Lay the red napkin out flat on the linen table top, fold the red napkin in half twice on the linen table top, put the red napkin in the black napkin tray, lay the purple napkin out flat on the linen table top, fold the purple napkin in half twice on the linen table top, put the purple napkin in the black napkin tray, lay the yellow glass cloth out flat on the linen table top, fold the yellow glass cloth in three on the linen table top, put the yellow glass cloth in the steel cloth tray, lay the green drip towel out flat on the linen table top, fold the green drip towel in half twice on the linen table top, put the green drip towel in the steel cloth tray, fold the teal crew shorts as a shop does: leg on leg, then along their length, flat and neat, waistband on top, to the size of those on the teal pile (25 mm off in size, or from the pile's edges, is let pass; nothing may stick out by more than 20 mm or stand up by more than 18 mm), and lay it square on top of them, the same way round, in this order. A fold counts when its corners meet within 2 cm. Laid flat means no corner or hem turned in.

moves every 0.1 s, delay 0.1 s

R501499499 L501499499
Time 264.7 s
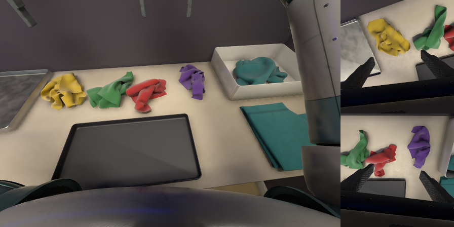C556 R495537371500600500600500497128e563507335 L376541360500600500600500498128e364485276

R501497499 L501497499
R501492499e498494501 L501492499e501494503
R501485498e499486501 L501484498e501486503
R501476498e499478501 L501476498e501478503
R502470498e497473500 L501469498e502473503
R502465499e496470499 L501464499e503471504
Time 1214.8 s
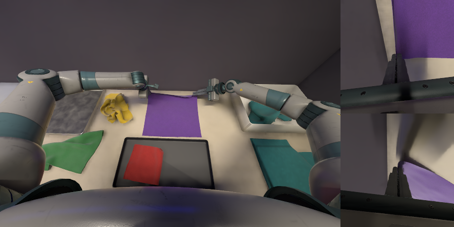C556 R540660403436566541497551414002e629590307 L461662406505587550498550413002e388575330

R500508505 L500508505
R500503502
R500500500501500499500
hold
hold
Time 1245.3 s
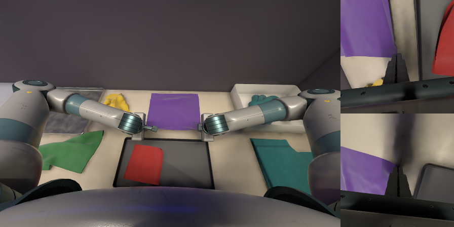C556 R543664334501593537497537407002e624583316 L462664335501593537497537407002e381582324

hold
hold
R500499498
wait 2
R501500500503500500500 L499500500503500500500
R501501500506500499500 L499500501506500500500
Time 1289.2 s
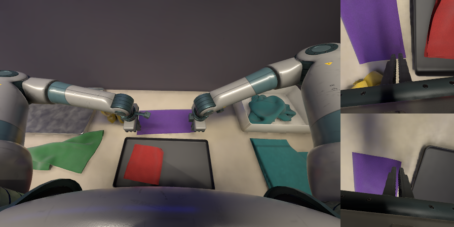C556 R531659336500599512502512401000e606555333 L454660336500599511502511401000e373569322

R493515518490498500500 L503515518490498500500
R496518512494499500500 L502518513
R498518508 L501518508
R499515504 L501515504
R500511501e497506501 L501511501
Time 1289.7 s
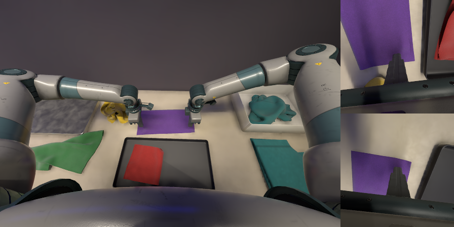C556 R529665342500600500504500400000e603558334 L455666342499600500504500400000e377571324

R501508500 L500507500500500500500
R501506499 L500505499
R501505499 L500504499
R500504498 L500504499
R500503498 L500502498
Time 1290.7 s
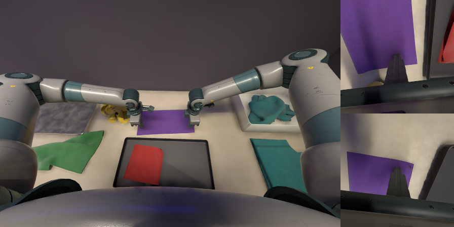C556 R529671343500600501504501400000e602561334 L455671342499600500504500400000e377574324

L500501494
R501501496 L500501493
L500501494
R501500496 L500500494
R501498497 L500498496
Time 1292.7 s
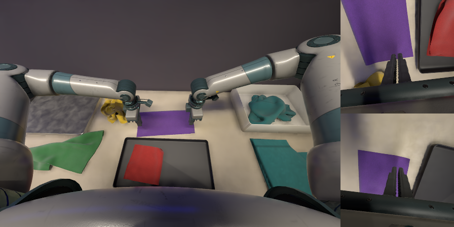C556 R529656341500600501506501400014e604551334 L455656340500600500502500400014e375566324

R490493493500481500503 L497495523500518500497
R487493492500478500500 L497495526500521500500
R485493491500477500503 L497495526500522500503
R482494491500476500500 L497496525501523500500
R480495491500476500504 L497496524501522500503
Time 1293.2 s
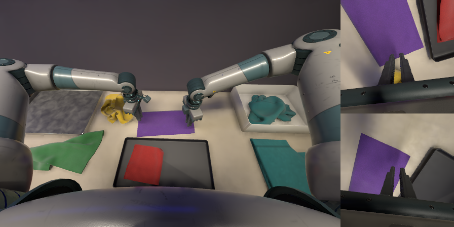C556 R524654339500600500533500406014e601549335 L453655349500600500476500403014e376563325

R479496492500476500500e478495508 L498496522501522500500
R478496492500476500503 L498497520500522500504e506495505
R477497492500476500500 L498498516500523500500
R475497492500477500504 L498498514500523500504
R473500492500477500500 L498499512500522500500
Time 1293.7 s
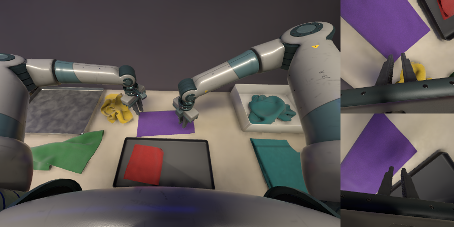C556 R515652336500600501563500423025e591546339 L452654358500600500446500416025e378560326

R470500492500477500504 L498499512501521500504
R467500492500476500500 L498499511501521500500
R464500492500476500504 L498500510501521500503
R461501492500476500500 L499500509500521500500
R459501492500476500503 L499501509500521500504e505497504
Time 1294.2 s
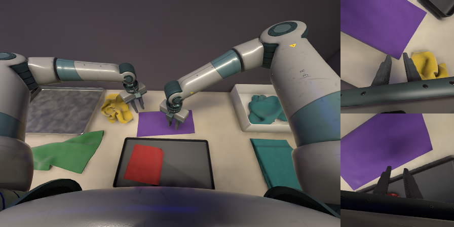C556 R501652333500600500586500448033e578546342 L451654363500600500423500437032e379559327

R456502493500477501500e454503504 L500501508500521500500
R454502493500476501504 L499501507500521500504
R452502495500476501500 L499502505500521500500
R451503496500477501500 L499503503500521500500
R448506498500479501500 L499506502500520501500
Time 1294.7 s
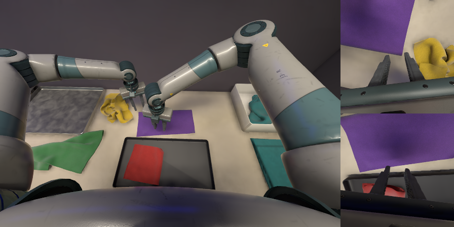C556 R483653330500600500598500480040e559547343 L451654366500600500407500463040e380557328

R445510499501482501500 L499509500500519501500
R443517501501485502500 L499514498500517502500
R444522501501489503505 L499519495500515502505
R451523501500492503500 L500519495500511502500
R462519501500495503500 L501516495500508502497
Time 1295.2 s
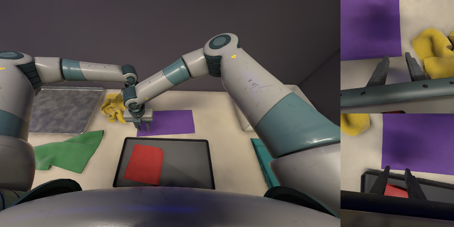C556 R460659330499600500600501503045e539554341 L450660366498600500401498487045e382560329

R477512501501497502497 L501509497
L501504497
hold
hold
hold
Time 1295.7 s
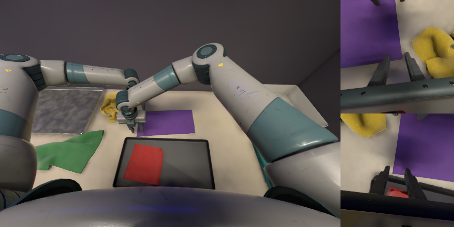C556 R452663331497600500600503507042e531560339 L450663365497600500400497493042e383562330

L500499499500501500500
hold
hold
L501499499
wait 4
R502499500 L502498499
hold
hold
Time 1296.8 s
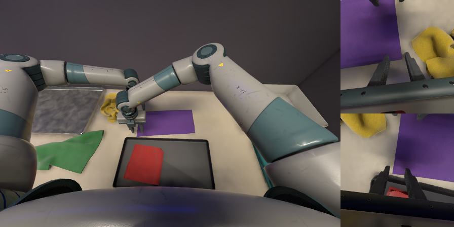C556 R452663331497600500600503507042e531560339 L450663365497600500400497493042e383562330

R501499499
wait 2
R501502499 L500502500
R501505499 L500505501
R502509499 L499509502
R502512499 L499512502
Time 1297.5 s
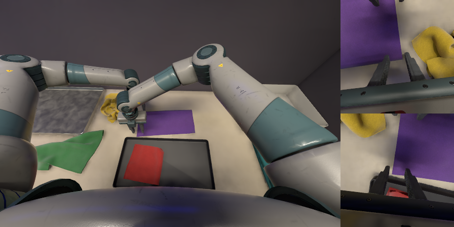C556 R452664331497600500600503507042e531560339 L450664366497600500400497493042e384563330

R502512499 L499512501
R502511499 L500511500
R501508499 L501509499e503504501
R501507499 L501507498
R501506499 L501505497
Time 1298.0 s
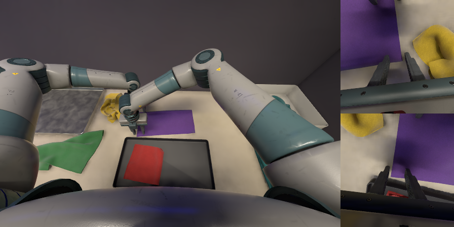C556 R452669331497600500600503507042e531564339 L450669366497600499400497493042e384566330

L501504497
R501504499
hold
hold
R502503499500500501495 L501503497500500501495
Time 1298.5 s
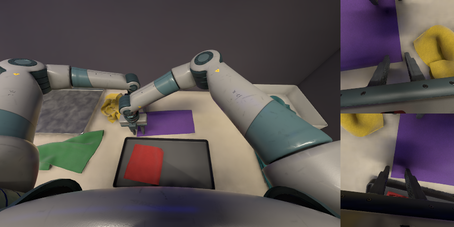C556 R452670332497600500600503507042e530565339 L450670367497600500400497493042e384566330

R502503499500500501490 L501503497500500501491
R503503499 L502503498
R504503500500501501494 L502503498500500501493
R505503500 L503503498
R505503500500500501495 L503503498500500501496
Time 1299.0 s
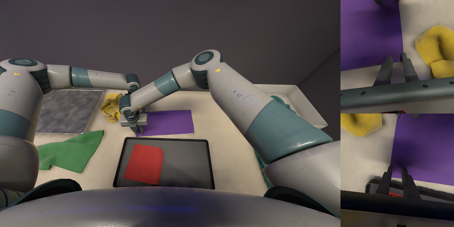C556 R453670332497600500600503507026e530565339 L451670367498600500400498493026e385566330

R506503500 L504503498
R505504499500500501496 L504503498499500501494
R506504499 L504503498
R505504499500500500495 L504503498499500501496
R506504500 L504503499
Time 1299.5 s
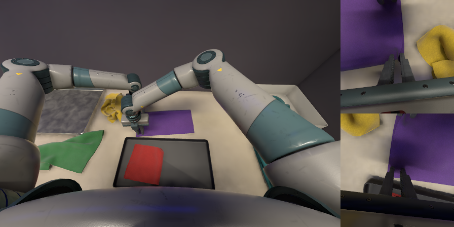C556 R455670332497600500600503507012e532564340 L452670367497600500400497493012e386566331

R505504500500500500497 L504503499500500501497
R506504500 L504503499
R505504500500500501495 L504503498500500500495
R506504500 L505503498
R506504499 L505504498500500500500
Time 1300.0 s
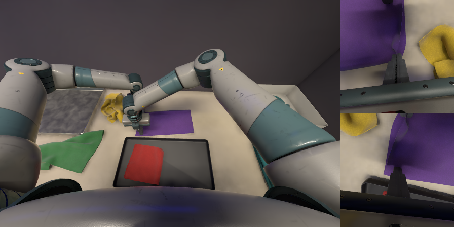C556 R456670332497600500600503507000e533564340 L453670367497600500400497493002e387566332

R506504499 L505503499
R506504499
hold
hold
hold
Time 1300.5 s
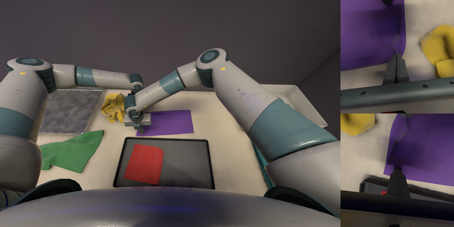C556 R457670332496600500600504507000e535564340 L454670367497600500400497493002e388567332

R501504499500500499510 L501503498500500500508
R501504499500500500517 L500503498500500500515
R499504499 L498503498
R499504500500500500507 L496503498500500500507
R497504499 L495503498
R497504499500500500507 L495503498500500501507
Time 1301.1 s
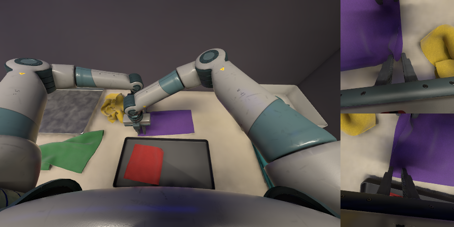C556 R456670332496600500600504507023e534564340 L454670367497600500400497493023e387567332

R496504499 L494503498
R496504499500500501507 L494503498499500501507
R495504499 L493503498
R495504498500500501507 L494503498500500501506
R494504499 L494503498
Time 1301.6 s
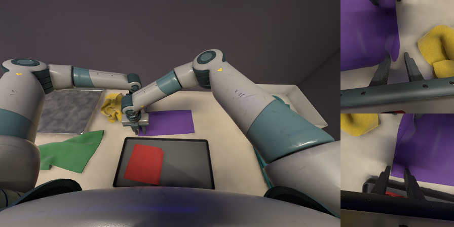C556 R454670332497600500600503507038e532564340 L452670367498600500400498493038e385566331

R495504499 L494503497
R495504499
R496504498 L495503498
hold
hold
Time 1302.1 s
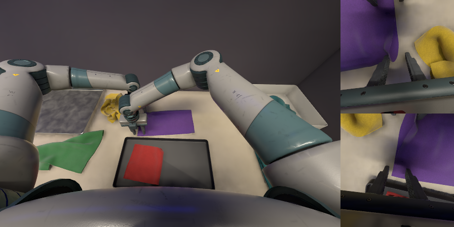C556 R452670332498600500600502507045e530565339 L450670366498600501400498493044e384566330

hold
hold
R500504499500500500500 L498503499499500500500
R500503499500500498500 L498503499500500499500
R500503499500500497500 L498503499500500498500
R499503498500501496500 L498503499500500498500
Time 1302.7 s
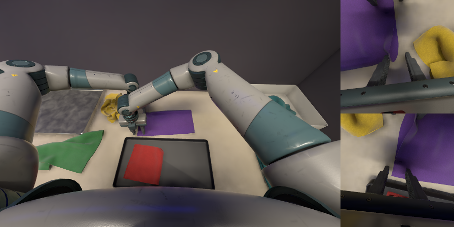C556 R452670332500600500600500507045e528565338 L450670366499600500400499493044e383566329

Re495507497
hold
R501502499
hold
hold
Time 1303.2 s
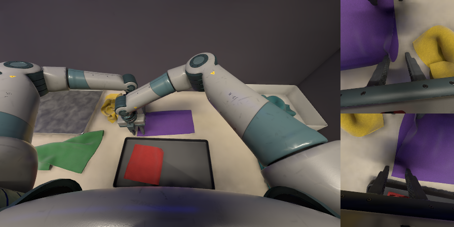C556 R452671331503600500600497506045e526566337 L450671366501600500400502494044e382567328

R502502499500500500494 L500502498500499501495
R502502499500500500489 L501502498500499501490
R503502499 L502502498
R504502499500500501493 L503502498500500501494
R505502499 L504502499
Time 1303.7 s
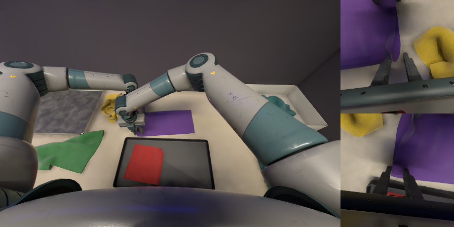C556 R453671331504600500600496506028e526566337 L450671366501600500400501493029e382567328

R505501500500500501495 L504502499500500501495
R506502500 L505502499
R505502500500500500494 L505502499500500500493
R506502500 L505502499
R505502500500500500495 L505502499500500500496
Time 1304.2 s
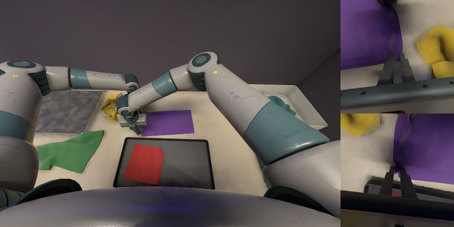C556 R454671332503600500600497507017e528566338 L452671366501600501400501493016e383567329

R506502500 L505502499
R506502499500500500495 L505503499500500501496
R507502499 L505502499
R506502499 L504502498500500500495
R506502499 L505502499
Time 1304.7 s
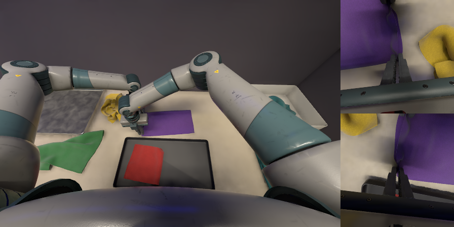C556 R456670332503600501600497507007e530565339 L453670367501600501400501493002e385567330

R506502500 L505503499
R506502500
L503502498
hold
L502503498
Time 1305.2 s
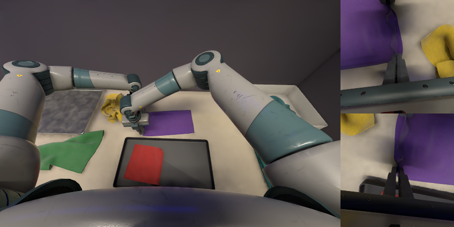C556 R457670332503600501600497507007e531565339 L454670367501600501400501493002e385568331

hold
hold
R501502498500500500507
R500502498500500500514
R499502498
R498502499500500500507
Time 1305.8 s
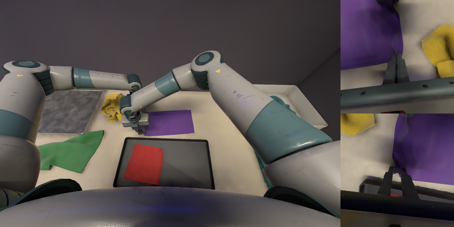C556 R457671332503600501600497507022e531565339 L455670367501600501400501493002e386568331

R496502499
R496502499500500500507
R495502499
R496502499500500500506
R495502499
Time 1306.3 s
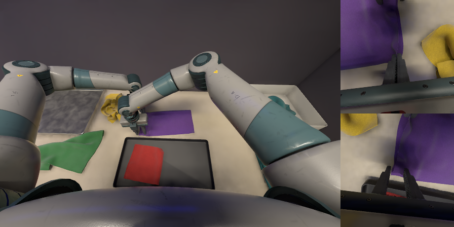C556 R455671332504600501600496507040e529566338 L455670367501600501400501493002e385568331

R493502498
R493502498
R493502498
hold
R497502499
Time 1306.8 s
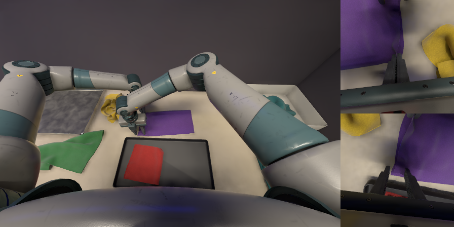C556 R453671332504600501600496507040e527566338 L454670367501600501400501493002e385568331

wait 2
R498501499
R498499499
R498496499
R499493499500501501497
R500491500
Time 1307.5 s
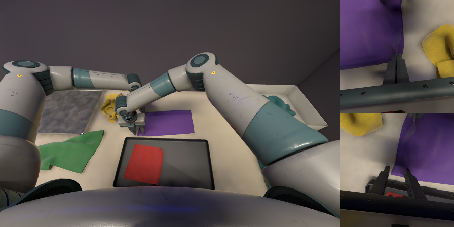C556 R453670331503600501600497507042e527566338 L455670367501600501400501493002e385568330

R500492501500500501496
R499496502
R498501502
R498504501
R499505500
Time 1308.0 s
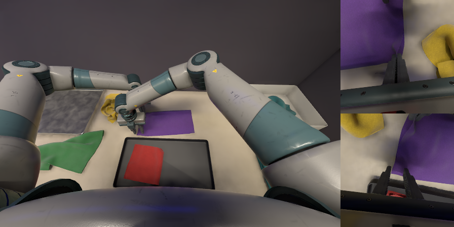C556 R452668332503600501600497507034e527565338 L455670367501600501400501493002e385568330

R500505500
R500505499
R500505499
hold
R501503499
